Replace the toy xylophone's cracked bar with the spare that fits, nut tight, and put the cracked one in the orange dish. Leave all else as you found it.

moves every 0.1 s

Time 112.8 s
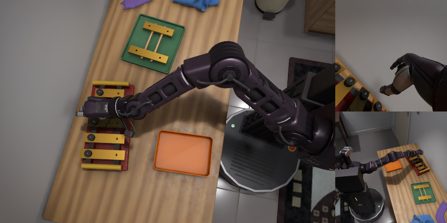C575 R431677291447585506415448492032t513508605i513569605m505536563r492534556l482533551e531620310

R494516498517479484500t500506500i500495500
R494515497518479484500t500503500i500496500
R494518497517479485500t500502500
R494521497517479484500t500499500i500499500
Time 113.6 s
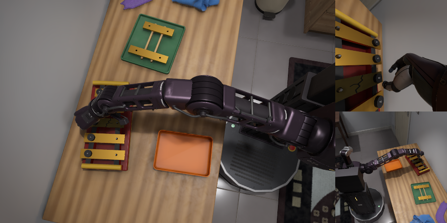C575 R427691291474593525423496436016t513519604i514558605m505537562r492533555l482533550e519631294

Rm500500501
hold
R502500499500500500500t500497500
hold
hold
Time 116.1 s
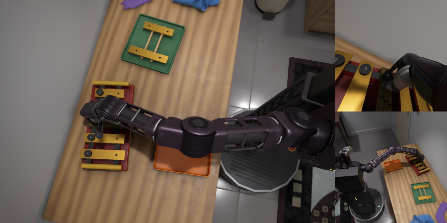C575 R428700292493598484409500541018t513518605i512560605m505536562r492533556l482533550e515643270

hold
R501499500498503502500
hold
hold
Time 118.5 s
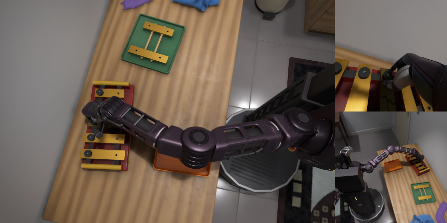C575 R429699292488597479413499549013t512522604i513559605m506536560r492533554l481533548e516646264

hold
R502500500
hold
Rt500499500m500500502r500500501l500500501
R501499500501499500500
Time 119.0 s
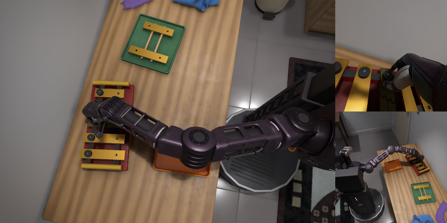C575 R429700292488597479413499549015t512520604i513560605m506536560r492533554l482533549e516645264

R500499500503495498500m500500501
R498499499505491497500e497501513
R498499499505491497500
R498498498503493498500m500500501r500500501
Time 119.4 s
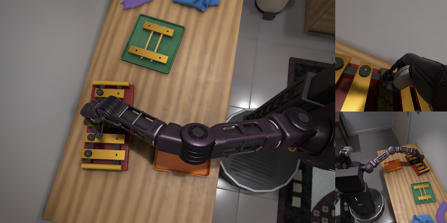C575 R428700292492598484409500541016t512520604i513560605m506536561r492533555l482533549e515645267

Rl501500501
hold
hold
R501499500500501501500t501505500i500495500e500497503
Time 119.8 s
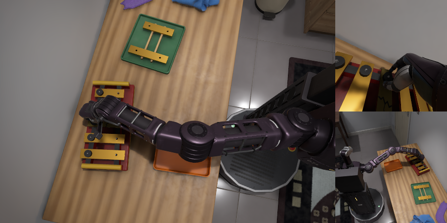C575 R428699292494599485407500538016t512519604i513560605m506536562r492533556l482533550e515646268

R501499500499503501500e500498502
R503499500497506502500t501500500e500503494
R503500501497507502500i500495500
R503500500498505502500t501506499i501495499
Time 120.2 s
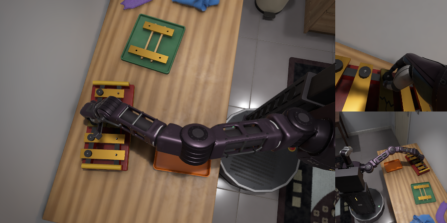C575 R428700292490598482411499545014t513520604i513556606m506536562r492533556l482533550e515646266

R503499500499503501500t501512497i502489497m500500498r500500498l500500498
R503499500t501517496i502485495m500500497
Rt501514496r500500497
Rt501514496i502484495m500500497l501500498
Rm500500497r500500498
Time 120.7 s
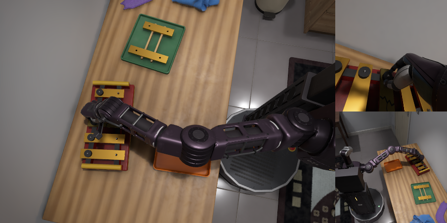C575 R428700292490598482411499546010t512523604i512556605m506536559r492533553l482533548e515645265

Rt502509498i502489497r500500498l501500498
R501499499501497500500t501504499i501494499m500500499r500500499l500500499
R500499499502493498500t500501500i499500500m500500502r500500501l500500501
R499499499503492498500t500498500i500502500m500500502
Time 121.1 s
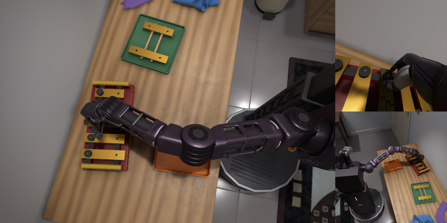C575 R428699292491598483409499542012t512522604i512557606m506536557r492533552l482533547e515645266

Rt500497500i500503500l500500501
R500499499501498500500
hold
hold
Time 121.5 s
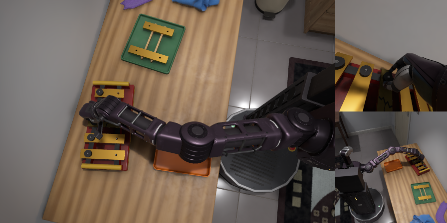C575 R427699292493598484408500538016t512519604i513559606m506536559r492533553l482533548e515646267

R502499500500499500500e499497506
R502499500501498499500e500497507
R501499500501497499500e499499508
R501500500m500500502r500500501l500500501e499500506
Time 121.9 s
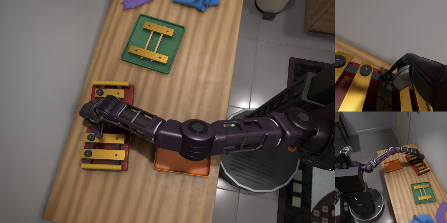C575 R428699292494599485407500536016t512519604i513559606m506536559r492533553l482533548e515645269

hold
Rr500500502
Rm499500502l500500502
hold
Rr500501501
Rt500504500i500493499
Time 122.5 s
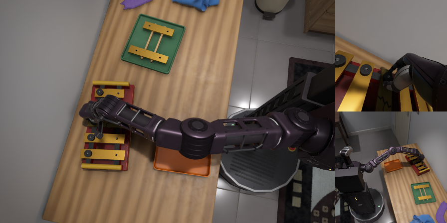C575 R428700292494599485406500535016t512519604i513560606m505536562r492533555l482533550e515644270

R501499500500501501500
R502499500498504501500t500504501i500494500
R503499501496509502500t501502500i501498500e500506491
R503499501496510502500t501508498i501492498m500500499r500500499l500500499e500511487
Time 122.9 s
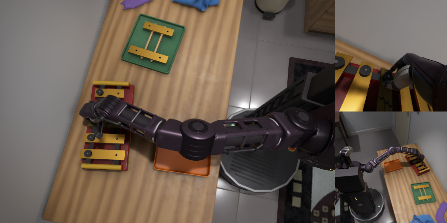C575 R428699292492598483409500541013t512521605i513556606m505536562r492534556l482533550e515644268

Rt502513496i502486495m500500497r500500497l501500498
R502499499499502501500t502514496i502485495
Rt502516496i502484495m500500497l501500498
Rt502511497i501489497m500500497r500500498l500500498
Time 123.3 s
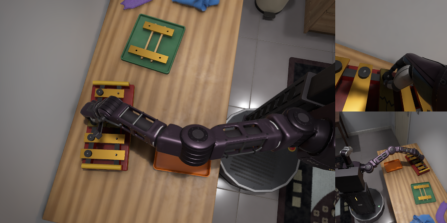C575 R428700292490598481411500545011t512522604i513555605m505536559r492534553l483533548e515646265

Rt502509498i501490498r500500498l500500498
Rt502506499i501492498m500500497r500500498l500500498
Rr500500498l500500498
R501499500m500501498
R501499500501497499500t501503499i501496499m500501500
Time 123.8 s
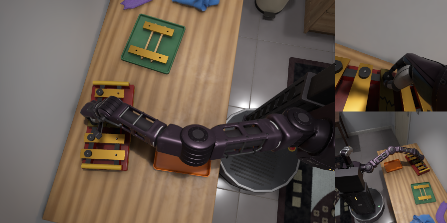C575 R428699292490598481411500545011t512522604i512556606m505537555r492534550l482533545e515646265

R500499499503493498500t500501500i500501500m500500501r500500501l500500501
R500499499504491498500t500498500i500502500e498499512
R500499499504493498500t500497500i500504500
R500499499502495499500t500497500
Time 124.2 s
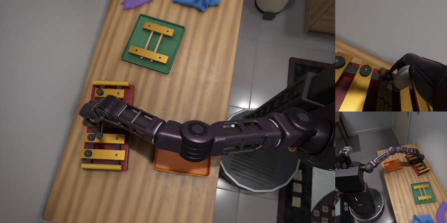C575 R428699292494599484407500537014t511520605i512558606m505537556r492534551l482533546e515645268

hold
Rt501500500m500500503r500500502l500500501
Rm500500504l500500502
Rm500500505l500500503
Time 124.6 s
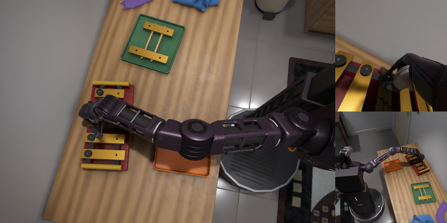C575 R427699292495599485406500535017t512518604i513560606m505536558r492534552l482533547e515645269

Rm500500502r500500502
Rm500500502
R502499500501500500500i500499500m500500502l500500501e500497504
Rr499500502e500496505
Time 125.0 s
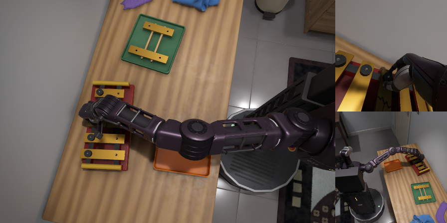C575 R427699292495599486406500535017t512519604i513561606m505536561r492534554l482533549e515645269

R502499500
hold
hold
hold
Rt500505500i500494500
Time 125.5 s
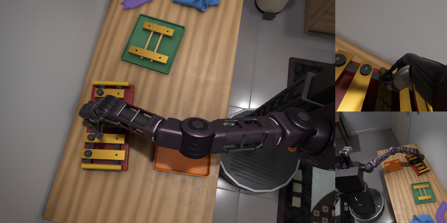C575 R428699292495599486406500535017t512519604i513560606m505536562r491534556l482533550e515644270

hold
Rt500505500i500493500
Rt500501499i500497499
Rt501514496i502484495m500500499r500500499l501500499
Rt503528490i505472488m500500497r500500497l501500498
Rt505536483i507465481
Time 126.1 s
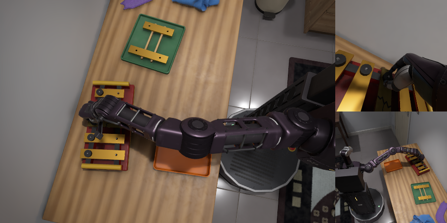C575 R427700292495599486406500535011t512522604i513554605m505536561r491534555l482533549e515644270

Ri507467482m500500497l501500498
Rt506536483i507466481m500500497r500500498l500500498
R501499500499501500500r500500498
R501499501498504501500t506532486i506468484m500500497r500500498l500500498
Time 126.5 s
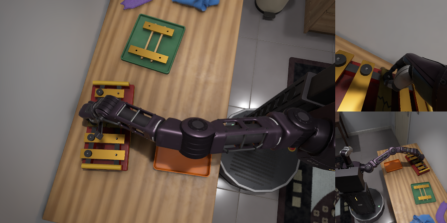C575 R427699292495599486406500535010t511523604i513554605m505536557r491533552l482533547e515644270

R503500501496509502500t505525491i504476490r500500498e500507490
R503500501496510503500t505519494i503482493m500500497r500500498l501501498e500511485
Rt505523492i503478491r500500498
R502499500t505526490i503474488m500500498r500501498l500501498
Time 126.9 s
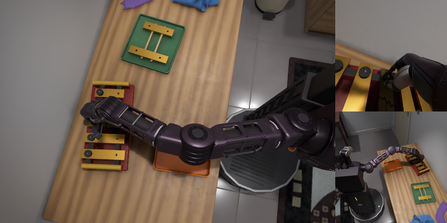C575 R428700292491598482410500544010t511523604i514555606m505536555r492533550l482534545e515646266

Rt506529488i505471486m500501499
Rt506532486i507468484m500501499
Rt504525490i504475489m500501499r500501499l500501499
Rt503517495i503483494m500501499
R501499499500499500500t502513497i502487496
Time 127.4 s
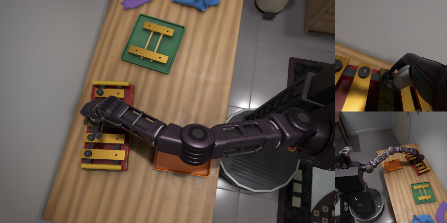C575 R428700292491598482410500544011t512523604i513555605m505538552r492535548l482535543e515646266

R501499498502494498500t501505499i501495499
R500499498504490497500t500499500i500501500m500499501r500499501l500499501e498500512
R500499498504491498500t500497500i500502500
Rt500496500i500504500
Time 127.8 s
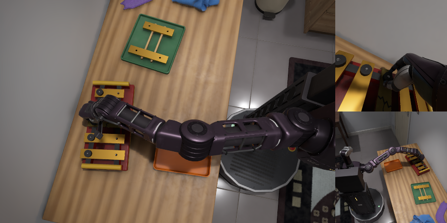C575 R428699292495599485406501535014t512520604i512557606m505537553r492534548l482534543e515646269

hold
Rm500500501
Rm500500504r500500502l501499502
Rt501500500m500500505r500501504l501499505
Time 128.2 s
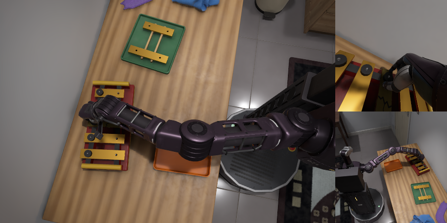C575 R427699291495599485406500534018t512518604i512560606m505537554r492534549l482534544e515646269

R501499500500499500500m500500505
R501499501m500500505r500499503e499500506
Rt500501500m500500502r500499503e499498507
Rm500500502l500500501
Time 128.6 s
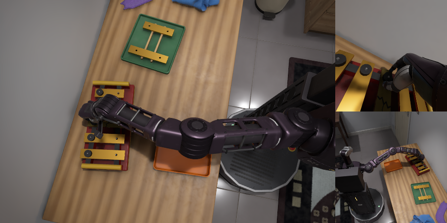C575 R427699292495599485406500534018t513518604i513560606m505537560r492533553l482533549e515645270

Rm500500502l500500501
Rl500500501
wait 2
R502499500500501500500t500505500i500493499
R502500500499503501500
R502500500497507501500i500494500r500500501
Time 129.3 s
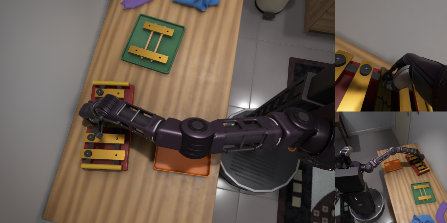C575 R428699292495599485406500535013t513521605i512556605m505536562r492533555l482533550e515644270

R503500500495510502500t500501500i500499500e500508489
R503500500496508502500t501507498i501493498m500500499r500501500
R502500500t502512497i502487496m500500497r500500498l500500498
Rt502510498i502489497
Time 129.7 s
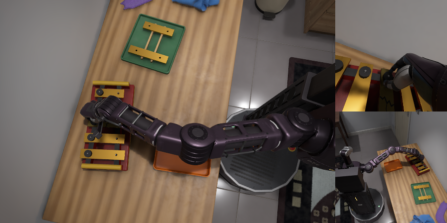C575 R428700292491598481410500544011t512522604i512556605m506537561r492534555l482533549e515646266

Rt501505499i501493498m500500497r500500497l501500498
Rm500500497l501500498
Rr500500498
Rm500500497r500500498l500500498
R501499499501499500500t501503499i501497499m500500499r500500499l500500499
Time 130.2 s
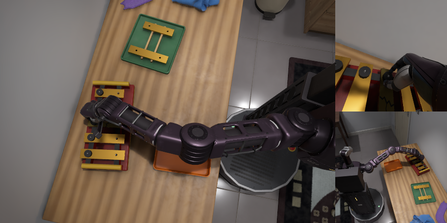C575 R428700292491598481410500544012t512522604i512556605m506537556r492533551l483533546e515646266

R501499499502497500500t501500500i501500500m500500501r500500501l500500501
R500499499503494499500t500498500i500502500
R500498499505491498500t500497500i500502500m500500502e499499510
R500498499505492499500t500498500
